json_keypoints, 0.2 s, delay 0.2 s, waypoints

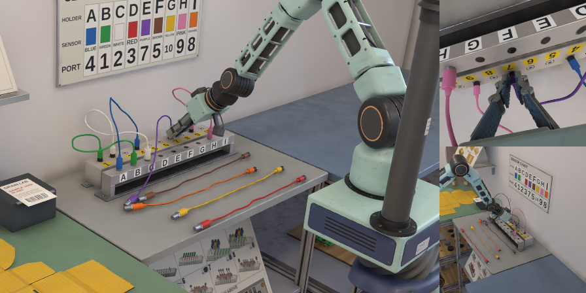R 692 -54 87, 71 1 -71, 0 100 1, 12. Base. Camera -614 1305 855, 59 -70 -39, -74 -67 9
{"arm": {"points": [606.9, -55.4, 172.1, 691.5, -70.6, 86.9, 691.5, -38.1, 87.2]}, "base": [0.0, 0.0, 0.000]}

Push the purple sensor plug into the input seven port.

{"arm": {"points": [606.9, -56.1, 172.1, 691.8, -76.2, 86.8, 691.3, -32.5, 87.3]}, "base": [-0.5, -0.1, 0.000]}
